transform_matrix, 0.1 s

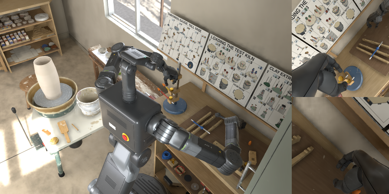R 559 -350 71, 15 -2 -99, 99 2 15, 28, tips 15 25 125, 24 68 126, 6 68 125, -10 40 66, -21 39 59. L 385 58 319, 2 4 -100, -91 41 0, 15, tips 15 -26 124, 15 -69 125, 6 -43 74, -10 -40 66, -21 -39 59. Base. Camera -604 -685 1315, 53 51 -67, 69 -72 0
right matrix: -0.016 0.988 0.154 0.559 1.000 0.020 -0.022 -0.350 -0.025 0.154 -0.988 0.071; gripper: 0.028; thumb: 0.015 0.025 0.125; index: 0.024 0.068 0.126; middle: 0.006 0.068 0.125; ring: -0.010 0.040 0.066; little: -0.021 0.039 0.059
left matrix: -0.413 -0.910 0.020 0.385 -0.909 0.414 0.044 0.058 -0.048 0.000 -0.999 0.319; gripper: 0.015; thumb: 0.015 -0.026 0.124; index: 0.015 -0.069 0.125; middle: 0.006 -0.043 0.074; ring: -0.010 -0.040 0.066; little: -0.021 -0.039 0.059
base: 0.000 0.000 0.000

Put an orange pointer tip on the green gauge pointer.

right matrix: 0.070 0.991 0.118 0.565 0.995 -0.061 -0.075 -0.405 -0.067 0.122 -0.990 0.066; middle: 0.007 0.068 0.126; ring: -0.010 0.040 0.067
left matrix: -0.409 -0.912 0.017 0.386 -0.911 0.409 0.044 0.059 -0.047 0.003 -0.999 0.319; index: 0.015 -0.068 0.125; little: -0.021 -0.039 0.060
